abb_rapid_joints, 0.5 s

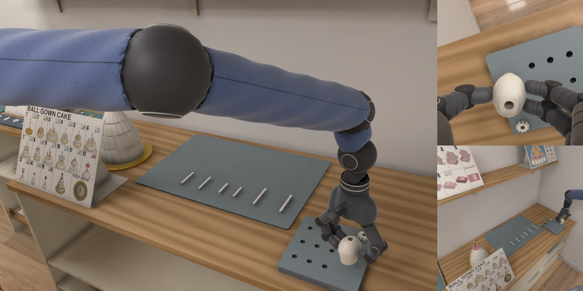R joints 93 78 -124 64 -62 13 10, 574 -959 88, 0 0 -100, 35 94 0, 40, tips 0 -34 159, 15 28 160, -15 28 160. Torso joints 904. Base. Camera -150 -1113 788, 72 49 -49, 52 -85 -10
MoveAbsJ [93.1,77.9,-123.8,63.9,-61.6,13.1,9.8], vmax, fine, tool0;
g_MoveTo 40.1;
Set_thumb [0.0,-34.4,158.6];
Set_index [15.2,28.1,160.2];
Set_middle [-15.2,28.2,159.8];
Set_torso [903.7];
Set_base [0.0,0.0,0.0];

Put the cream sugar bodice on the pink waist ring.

MoveAbsJ [93.4,77.9,-123.7,63.9,-62.2,13.0,9.6], vmax, fine, tool0;
g_MoveTo 25.3;
Set_thumb [0.0,-31.0,157.0];
Set_index [15.2,24.5,159.1];
Set_middle [-15.2,25.4,159.0];
